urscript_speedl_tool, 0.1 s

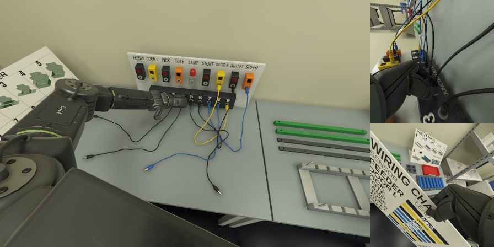R 759 259 -140, -16 98 -10, 80 19 56, 0, tips 12 34 104, 17 44 105, 3 43 104, -11 41 102, -23 41 91. L -19 623 572, 10 67 73, -99 0 14, 1, tips 13 -30 104, 13 -49 105, 6 -38 52, -9 -36 47, -18 -35 43. Base. Head 23 54. Camera 1532, 0 82 58, 100 0 0

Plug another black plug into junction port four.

speedl(in_tool([-0.004, -0.004, 0.000, 0.00, 0.00, 0.00]), a=5) # right
rq_move(255) # right
set_thumb([0.000, 0.000, 0.000]) # right
set_index([0.000, 0.000, 0.000]) # right
set_middle([0.000, 0.000, 0.000]) # right
set_ring([0.000, 0.000, 0.000]) # right
set_little([0.000, 0.000, 0.000]) # right
speedl(in_tool([-0.013, -0.003, 0.007, 0.00, 0.00, 0.00]), a=5) # left
rq_move(255) # left
set_thumb([-0.005, 0.091, 0.035]) # left
set_index([-0.015, -0.091, 0.035]) # left
set_middle([0.000, 0.000, 0.000]) # left
set_ring([0.000, 0.000, 0.000]) # left
set_little([0.000, 0.000, 0.000]) # left
set_base([-0.003, -0.001, 0.00])
set_head([0.00, 0.00])
